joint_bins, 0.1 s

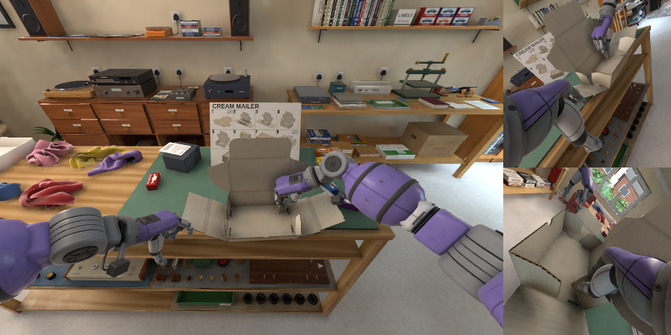R joints 75 34 -58 74 92 -58 -65, 572 -101 892, 19 8 -98, 11 99 10, 0, tips 22 42 124, 17 52 124, 6 45 62, -10 44 56. L joints 68 74 -72 126 50 -37 32, 418 192 910, 3 -12 -99, -85 52 -9, 51, tips 15 -2 124, 15 -92 126, 6 -44 74, -10 -40 66. Torso joints 469. Base. Head 0 38. Camera 154 0 1370, 79 0 -62, 0 -100 0

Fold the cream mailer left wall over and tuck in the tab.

127 130 127 133 122 133 138 0 128 128 128 128 128 128 128 128 128 128 128 128 132 127 126 120 145 131 109 136 128 128 128 128 128 128 128 128 128 128 128 128 128 128 128 128 128 128
